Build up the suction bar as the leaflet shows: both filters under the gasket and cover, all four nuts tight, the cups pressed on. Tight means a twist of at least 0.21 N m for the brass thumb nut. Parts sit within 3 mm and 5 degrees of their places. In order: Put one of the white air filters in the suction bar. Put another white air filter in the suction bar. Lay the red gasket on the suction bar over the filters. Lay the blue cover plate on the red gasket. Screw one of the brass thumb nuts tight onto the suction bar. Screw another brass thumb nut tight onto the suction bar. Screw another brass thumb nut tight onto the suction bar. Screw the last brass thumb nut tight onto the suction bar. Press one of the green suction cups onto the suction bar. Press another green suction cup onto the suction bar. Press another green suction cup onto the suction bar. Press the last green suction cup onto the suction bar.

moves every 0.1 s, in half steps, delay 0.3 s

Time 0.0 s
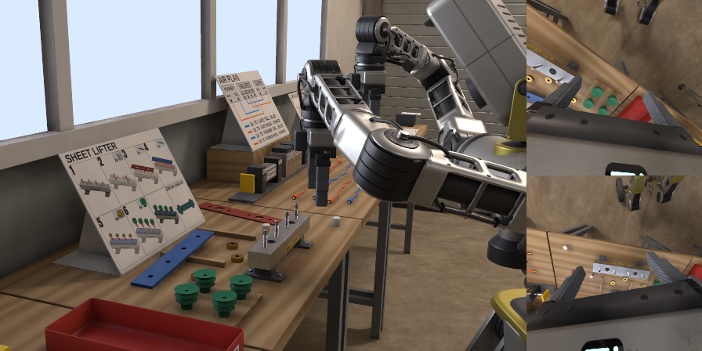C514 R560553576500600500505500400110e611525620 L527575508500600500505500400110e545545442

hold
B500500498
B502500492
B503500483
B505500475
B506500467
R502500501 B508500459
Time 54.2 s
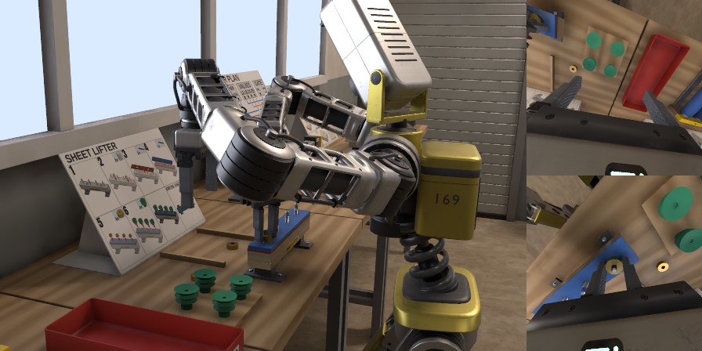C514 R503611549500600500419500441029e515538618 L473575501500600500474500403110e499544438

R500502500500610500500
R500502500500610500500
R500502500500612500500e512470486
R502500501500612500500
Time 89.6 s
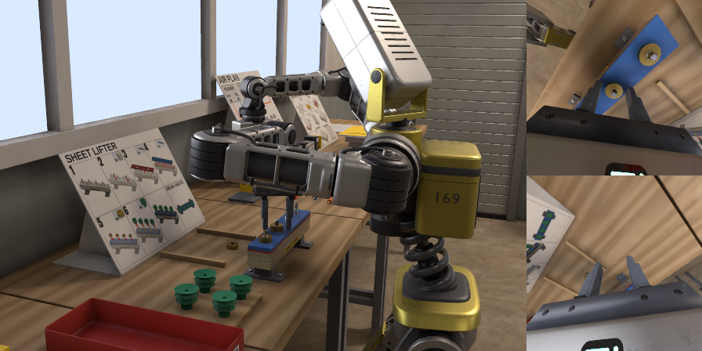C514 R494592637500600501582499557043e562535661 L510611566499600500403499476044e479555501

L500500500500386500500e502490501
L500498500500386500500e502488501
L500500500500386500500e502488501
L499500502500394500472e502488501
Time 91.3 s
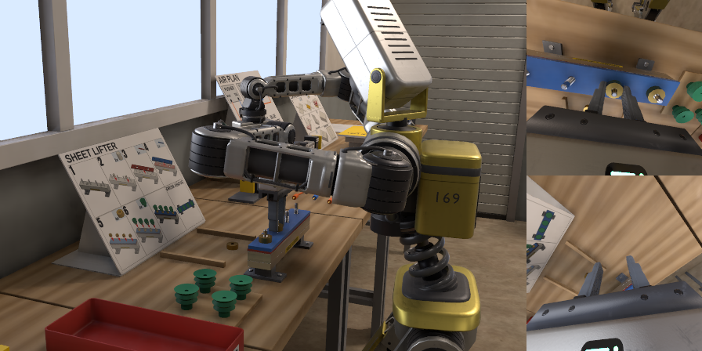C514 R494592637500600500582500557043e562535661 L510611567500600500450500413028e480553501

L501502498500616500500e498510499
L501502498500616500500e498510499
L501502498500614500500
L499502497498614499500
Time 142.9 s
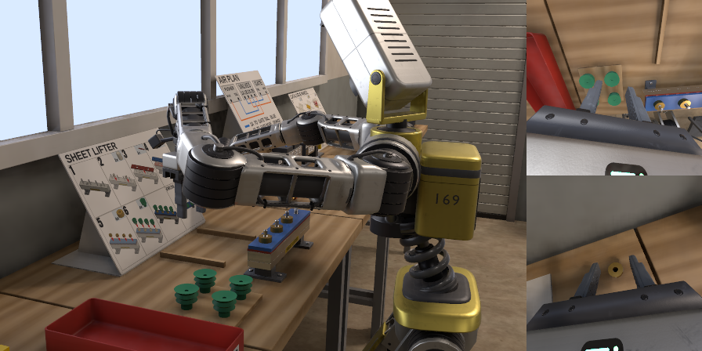C514 R436626692438571533546499589052e537566654 L465592529500600500563500578043e483555461

R499508497
R499516497
R498518499
R497516501
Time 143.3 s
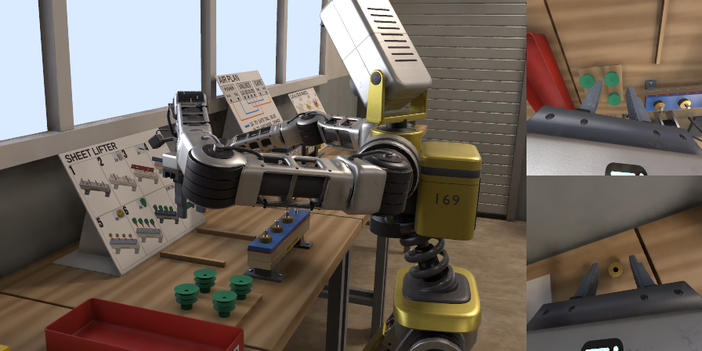C514 R436626692437571533546499589052e536566654 L465592529500600500563500578043e483555461

R498514499
R499510502
R499508502
R501506498
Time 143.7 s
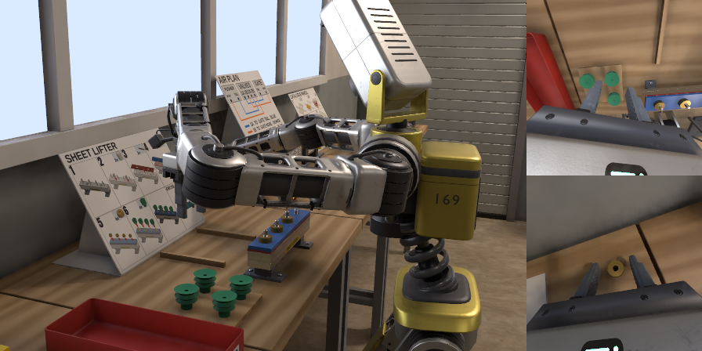C514 R436630692438571533546499589052e535568653 L465592529500600500563500578043e483555461

R501502498
hold
R500500500500500500464
hold
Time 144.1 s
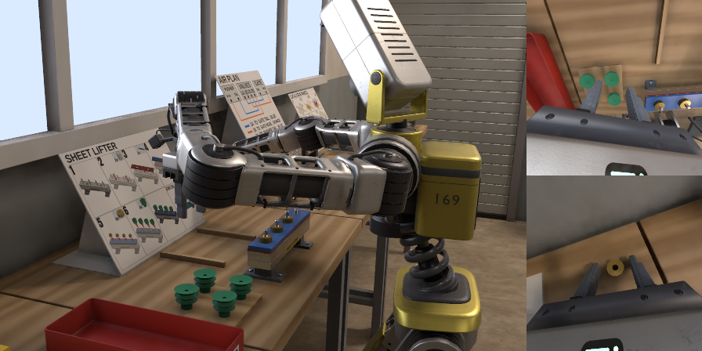C514 R436632692438571533546499589052e535569652 L465592529500600500563500578043e483555461

hold
hold
hold
hold
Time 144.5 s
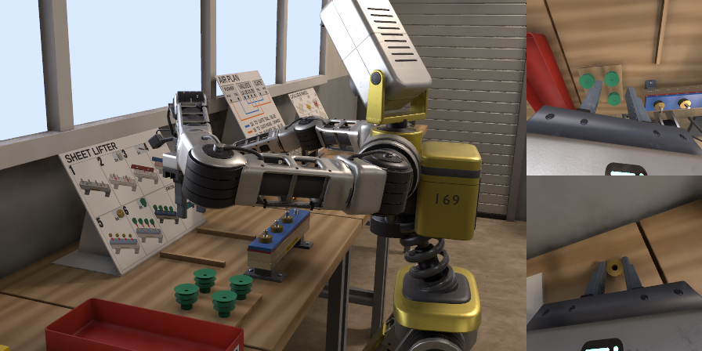C514 R436631692437571533546499589029e535569653 L465592529500600500563500578043e483555461

R512490490500492500500
R526478475500482500500
R546464453500468500500e571458547 Le500502500
R562458430500450500500
R575456412498436499500
R580456402498426499500
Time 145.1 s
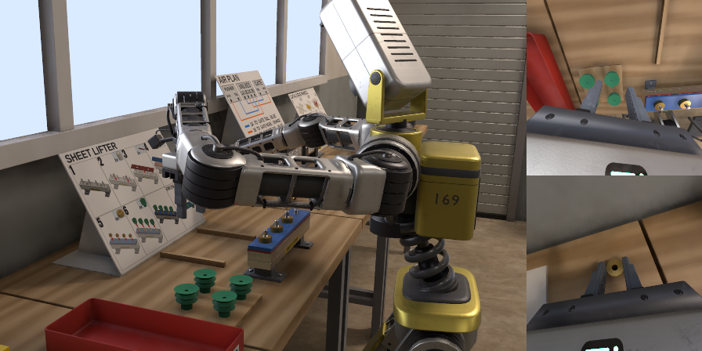C514 R438629689435571529540499592029e540566656 L465592529500600500563500578043e483555461

R583460401500420500500
R584462403500416500500
R588462401498410499500
R591462398497406501500
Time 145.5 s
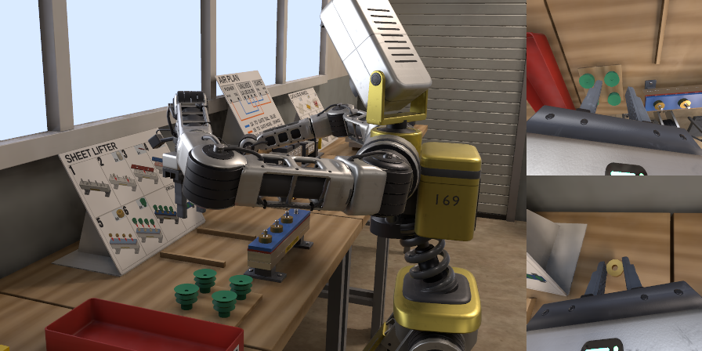C514 R454620671430571498496499600029e562562666 L465592529500600500563500578043e483555461

R593462399497402501500
R595464400500402500500
R597466401500404500500
R597468403498408499500
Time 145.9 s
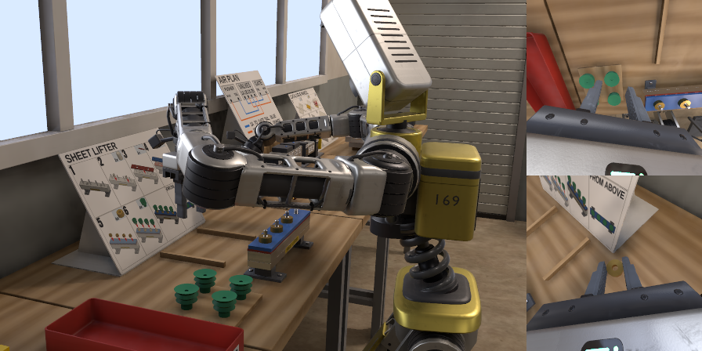C514 R471613653442571461443498582029e574564668 L465592529500600500563500578043e483555461

R601468405498414499500
R602468408498420499500
R598472411498430499500
R593478412498442499500e490490497
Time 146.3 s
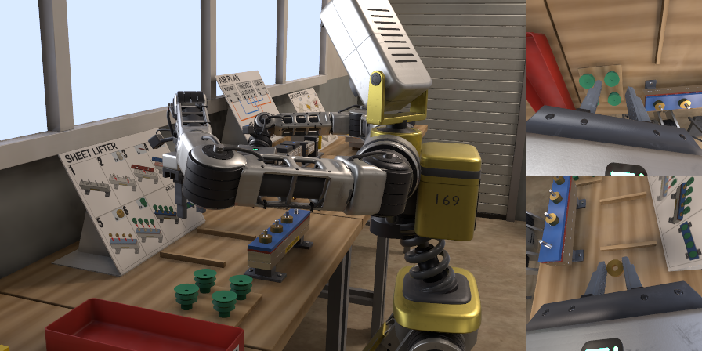C514 R494605628487571431401498516029e573564668 L465592529500600500563500578043e483555461

R576488428498462499500e498490499
R553500448
R531510469
R517514484
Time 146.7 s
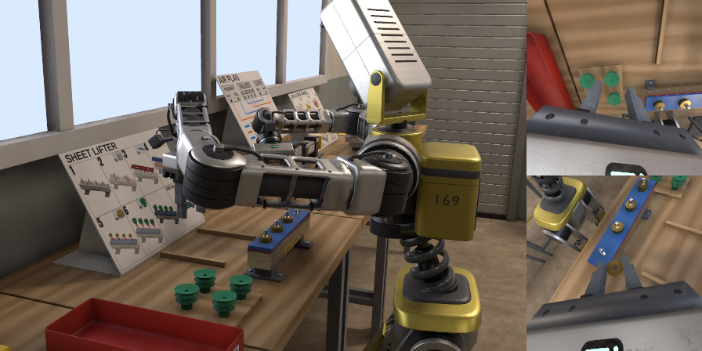C514 R515599608524571434407498464029e571562668 L465592529500600500563500578043e483555461

R508510493
hold
hold
hold
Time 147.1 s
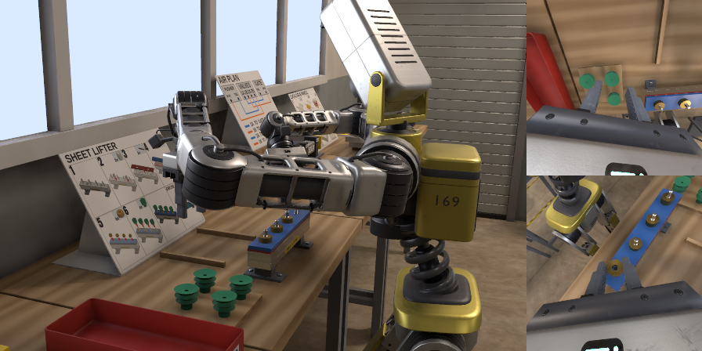C514 R523600601528571435409498458029e573562668 L465592529500600500563500578043e483555462

R500504500
R500508500
R500510500
R499510502
R499510502
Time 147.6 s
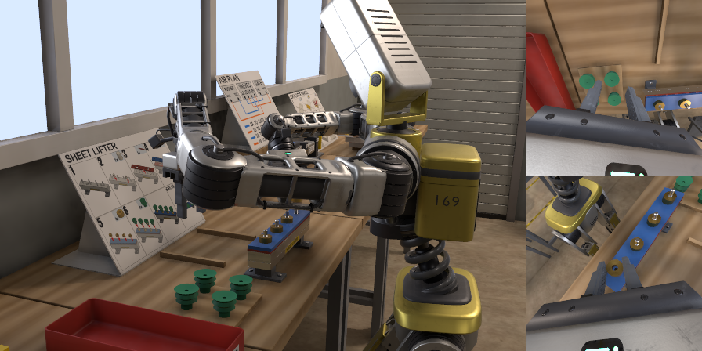C514 R524602600528571435409498458029e573563668 L465592529500600500563500578043e483555462

R500510500
R500510500
R500510500
R498510499
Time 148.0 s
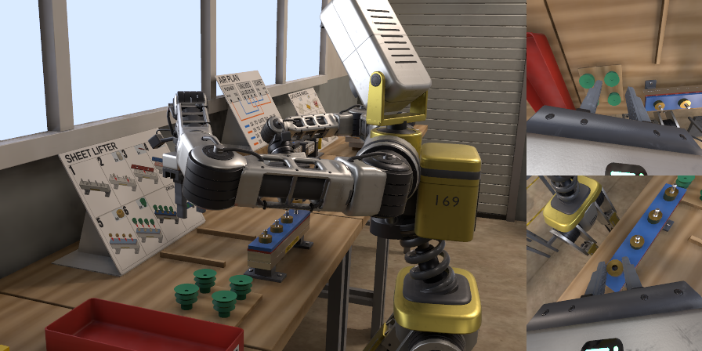C514 R524604600528571435409498458029e573563668 L465592529500600500563500578043e483555462

R500512500
R500512500
R500510500
R500508500
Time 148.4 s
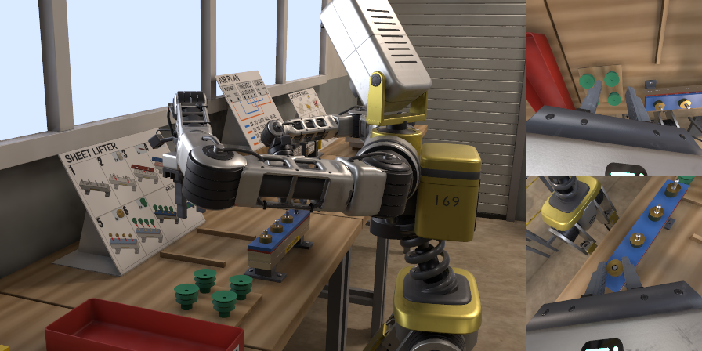C514 R524607600528571435409498458029e573564668 L465592529500600500563500578043e483555462

R500510500
R500510500
R500512500
R500500500
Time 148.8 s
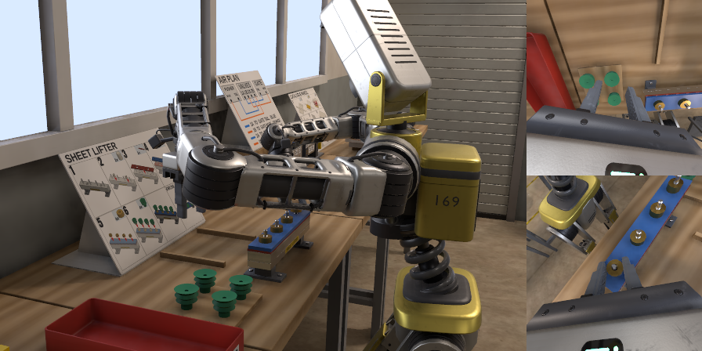C514 R524609600528571435409498458029e572565668 L465592529500600500563500578043e483555462

hold
hold
hold
hold
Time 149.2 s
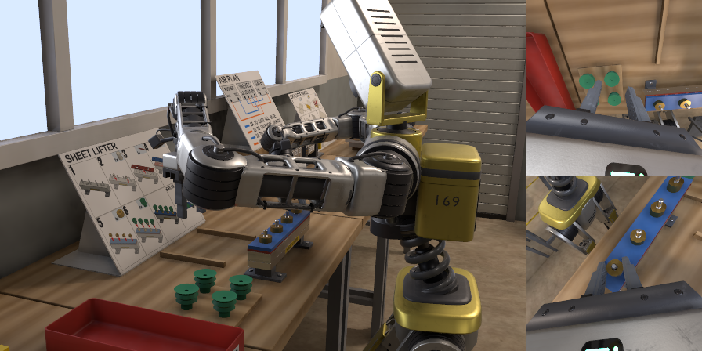C514 R524609600528570435409498458029e572565668 L465592529500600500563500578043e483555462

hold
R500500500500500500515
hold
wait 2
R500500500502500501500
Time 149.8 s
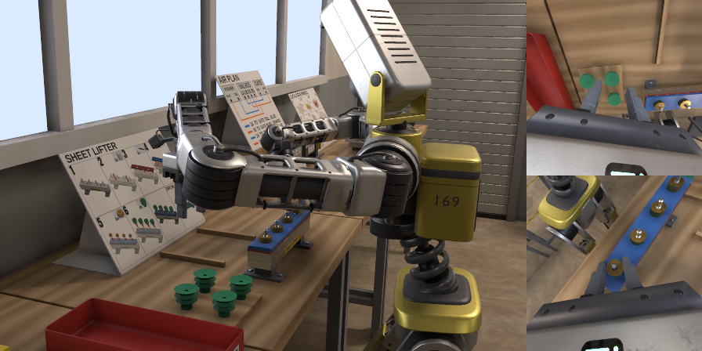C514 R524609600528571435409498458043e572565668 L465592529500600500563500578043e483555462

R499502502521500511500
R498504504547500521500
R498504504559500525500
R497506505562500529500
R497508505562500529500
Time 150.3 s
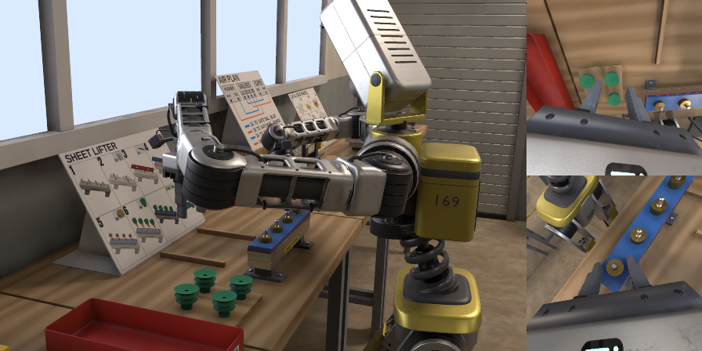C514 R524609600526576440409498458044e572564668 L465592529500600500563500578043e483555462

R497506505560498528500
R496504503538470521500e450474484
R497502501513432509500e479488492
R502502501502414501500e496500498
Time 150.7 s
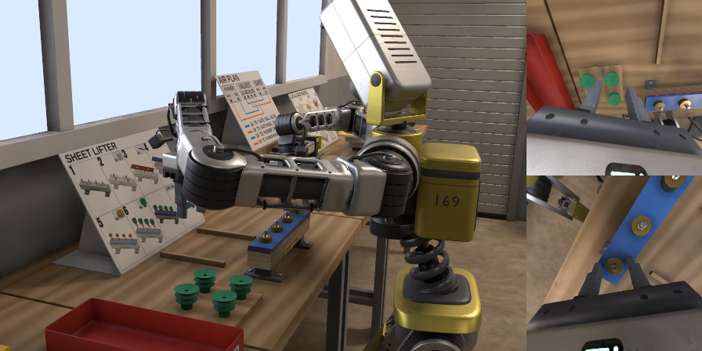C514 R523611601510597476409499457044e565559667 L465592529500600500563500578043e483555462

R502500501500410500500
R500498500500410500500
R500500500500412500472
R500500500501440498500
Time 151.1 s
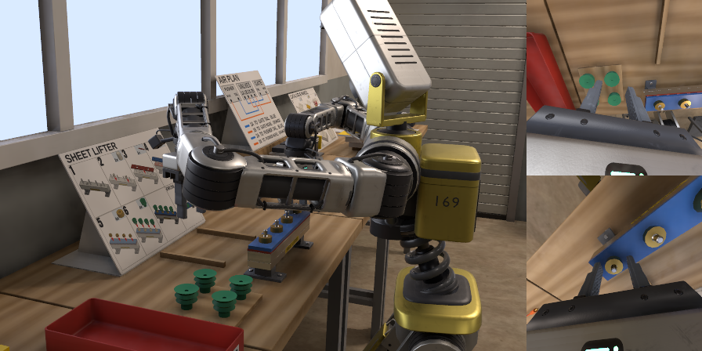C514 R523611602500600500435499424044e558556665 L465592529500600500563500578043e483555462

R500500500501476498500
R500500500500496500500
hold
hold
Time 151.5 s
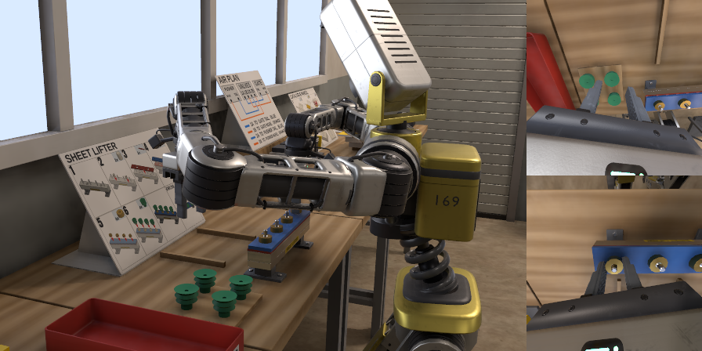C514 R523611602500600500490500401029e558557665 L465592529500600500563500578043e483555462

R500500500500548500500e504492502
R500500500500596500500e504492502
R500500500500610500500e502496501
R500500500500612500500e500496500
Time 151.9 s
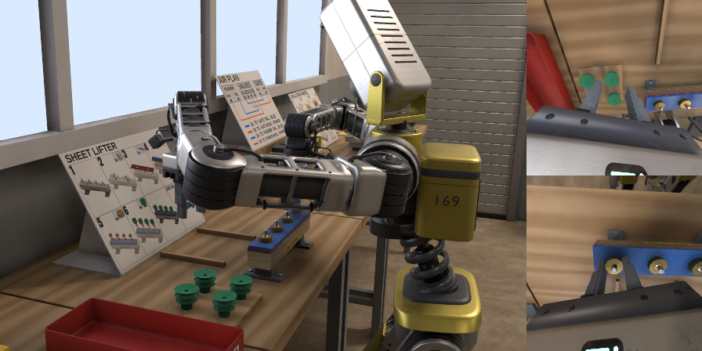C514 R523611602500600500487500401029e558557665 L465592529500600500563500578043e483555462

R500500500500612500500e502494501
R500500500500612500500e502494501
R500500500500612500500e502496501
R500498500500612500500e502496501
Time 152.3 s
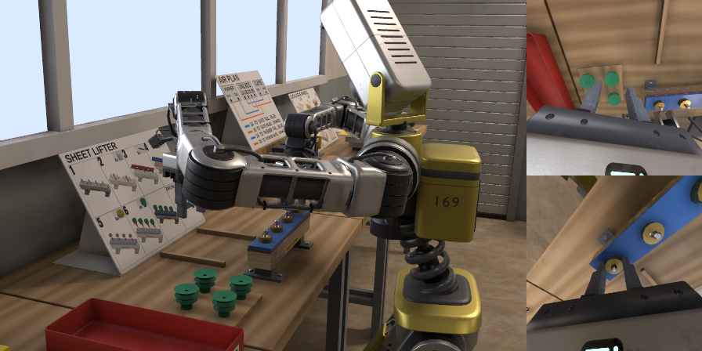C514 R523611602500600500417500444029e558556665 L465592529500600500563500578043e483555462

R500500500500612500500e500496500
R500500500500612500500e500496500
R500500500500612500500e500496500
R499500502500612500500e502496501
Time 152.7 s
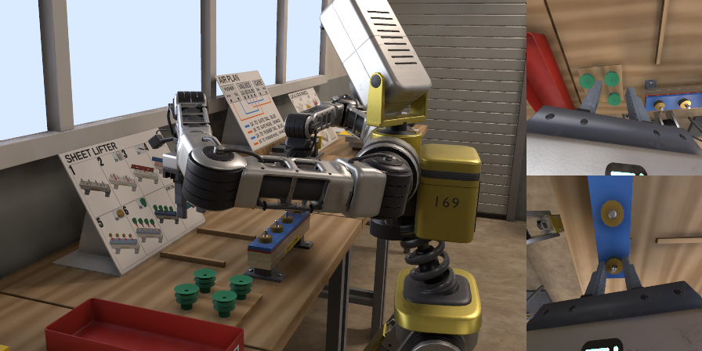C514 R523611602500600500403500526029e559555665 L465592529500600500563500578043e483555462

R499500502500612500500e499494497
R499500502502612501500
R499500502502612501500
R500500500500612500500
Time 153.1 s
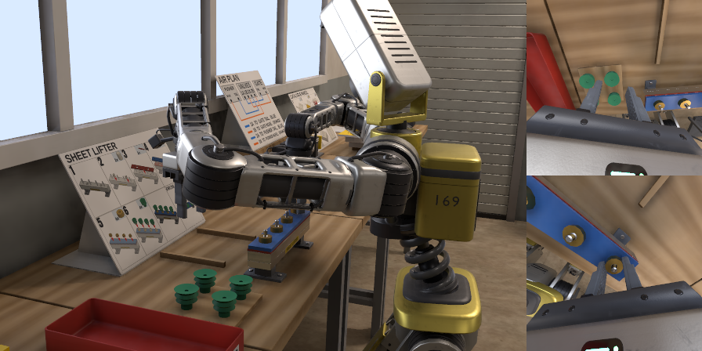C514 R523611602500600500456500590029e559554665 L465592529500600500563500578043e483555462

R499500502500612500500e499492497
R499500502500612500500e500488496
R499498502500614500500
R499498502501614498500
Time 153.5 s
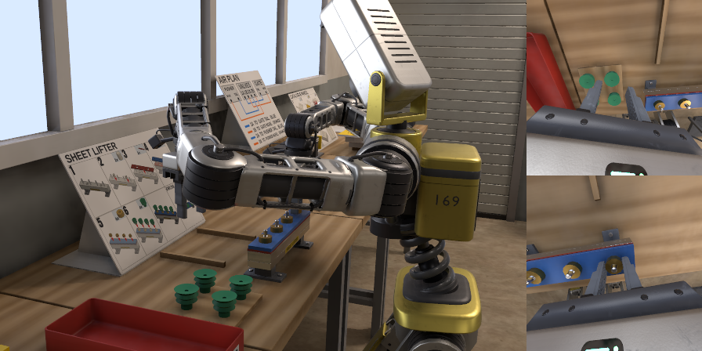C514 R523611602500600500539500592029e558554664 L465592529500600500563500578043e483555461

R499498502501612498500
R499500502502604501500
R499500502502564501500
R501500503500522500500e502492496
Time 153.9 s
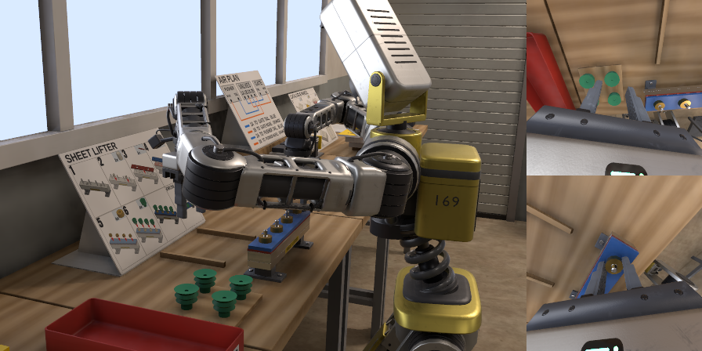C514 R523611601501600500595500530029e558552664 L465592529500600500563500578043e483555462

hold
hold
R502500501501500498514
hold
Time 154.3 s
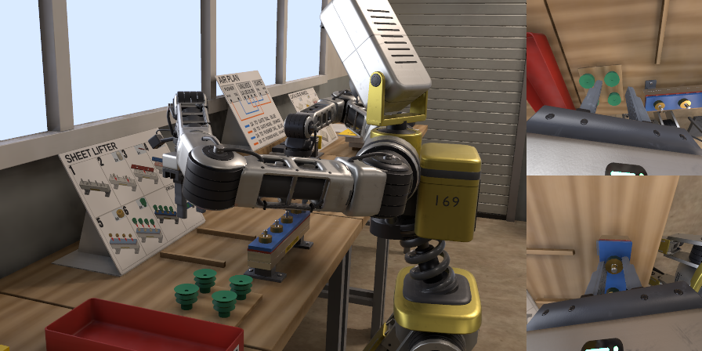C514 R523611601500600500600500491029e559551664 L465592529500600500563500578043e483555462

R500500500
hold
R500500500500490500500
R500500500500450500500
